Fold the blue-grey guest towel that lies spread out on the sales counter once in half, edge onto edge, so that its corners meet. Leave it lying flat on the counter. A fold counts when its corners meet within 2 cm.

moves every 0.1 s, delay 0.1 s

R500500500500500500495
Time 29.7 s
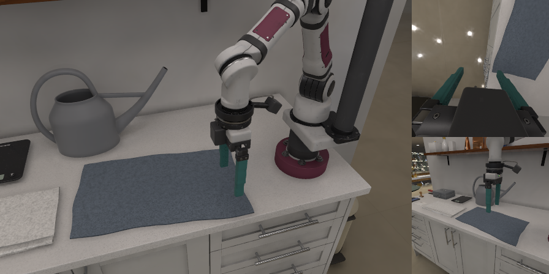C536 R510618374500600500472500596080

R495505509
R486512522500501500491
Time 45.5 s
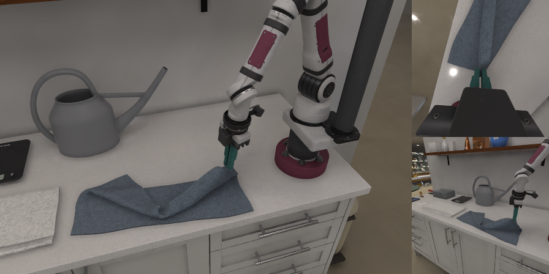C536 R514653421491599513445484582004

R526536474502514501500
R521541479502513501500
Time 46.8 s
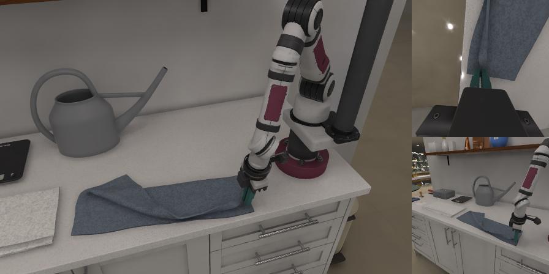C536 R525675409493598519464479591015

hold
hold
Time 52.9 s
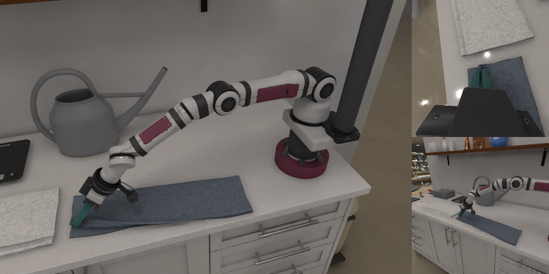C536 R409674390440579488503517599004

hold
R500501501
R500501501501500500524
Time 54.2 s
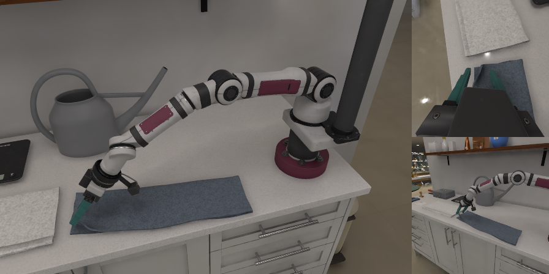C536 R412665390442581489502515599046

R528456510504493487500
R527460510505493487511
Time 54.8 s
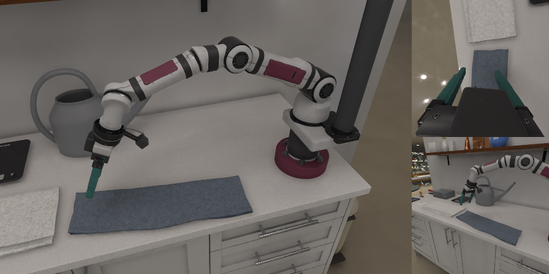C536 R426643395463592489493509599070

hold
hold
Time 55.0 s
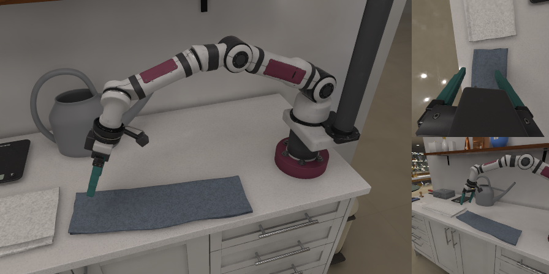C536 R426643395463592489493509599070

hold
hold
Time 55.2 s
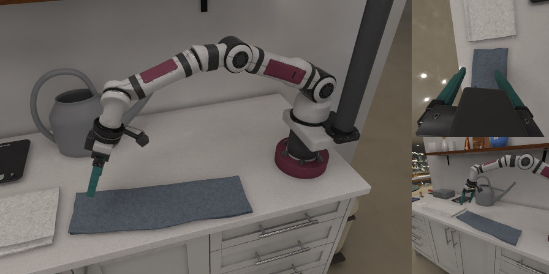C536 R426643395463592489493509599070

hold
hold
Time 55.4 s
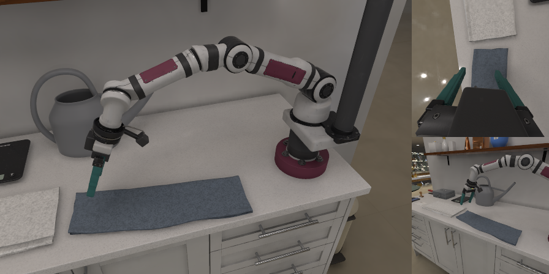C536 R426643395463592489493509599070

hold
hold
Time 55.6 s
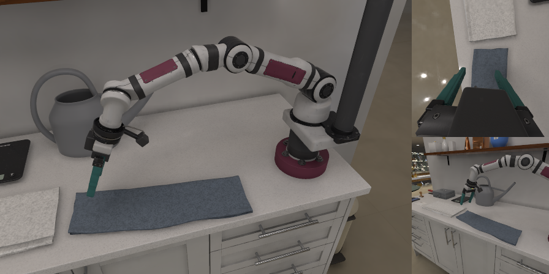C536 R426643395463592489493509599070

done
